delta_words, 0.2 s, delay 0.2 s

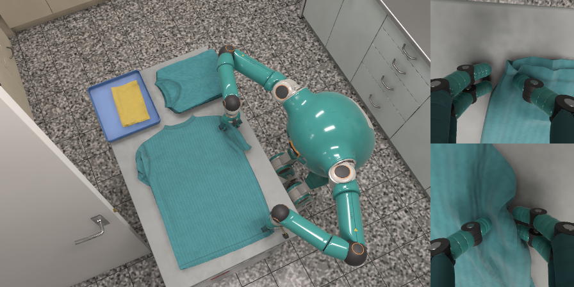R 57 1777 867, -2 100 -1, 90 2 43, 23, tips 0 -21 145, 12 20 147, -12 20 147. L 238 1777 381, 0 100 0, -91 0 -42, 24, tips 0 21 145, 12 -20 147, -12 -19 147. Base. Camera 1794, -1 92 40, 100 1 0

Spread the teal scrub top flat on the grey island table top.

R down 3 tipaway 0 close 23t500516494i500487496m500487496 L down 3 tipaway 0 close 24t500482493i500514495m500514495 B500500500
